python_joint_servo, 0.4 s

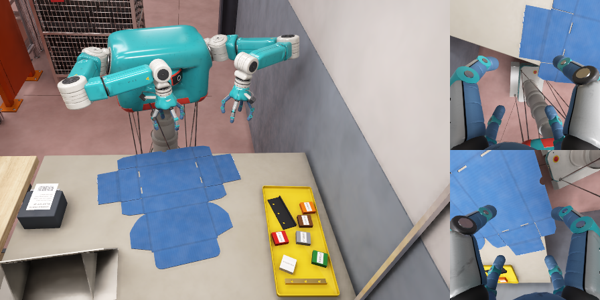R joints 97 38 -63 112 96 -93 -13, 376 -42 202, 14 7 -99, -30 95 3, 95, tips 0 -56 123, 53 0 123, 0 53 123, -53 0 123. L joints 90 74 -65 120 -76 84 28, 411 224 211, 14 -15 -98, 76 -62 20, 95, tips 0 55 123, 53 0 123, 0 -53 123, -53 0 123. Torso joints 431. Base. Camera 1394 -239 1061, -66 29 -70, 34 94 7
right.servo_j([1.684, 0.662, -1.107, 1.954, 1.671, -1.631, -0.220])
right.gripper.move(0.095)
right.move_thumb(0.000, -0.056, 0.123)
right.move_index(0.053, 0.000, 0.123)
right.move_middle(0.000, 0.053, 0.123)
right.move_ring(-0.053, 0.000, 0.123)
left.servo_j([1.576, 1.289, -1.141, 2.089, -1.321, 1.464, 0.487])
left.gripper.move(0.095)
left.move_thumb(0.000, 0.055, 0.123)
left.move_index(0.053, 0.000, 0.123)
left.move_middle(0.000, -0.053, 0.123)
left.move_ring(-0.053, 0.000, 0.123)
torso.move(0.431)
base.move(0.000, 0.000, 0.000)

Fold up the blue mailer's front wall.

right.servo_j([1.612, 0.695, -1.136, 2.085, 1.571, -1.574, -0.241])
right.gripper.move(0.080)
right.move_thumb(0.000, -0.046, 0.123)
right.move_index(0.045, 0.000, 0.123)
right.move_middle(0.000, 0.045, 0.123)
right.move_ring(-0.045, 0.000, 0.123)
left.servo_j([1.570, 1.145, -1.197, 2.075, -1.476, 1.385, 0.853])
left.gripper.move(0.081)
left.move_thumb(0.000, 0.047, 0.123)
left.move_index(0.045, 0.000, 0.123)
left.move_middle(0.000, -0.045, 0.123)
left.move_ring(-0.045, 0.000, 0.123)
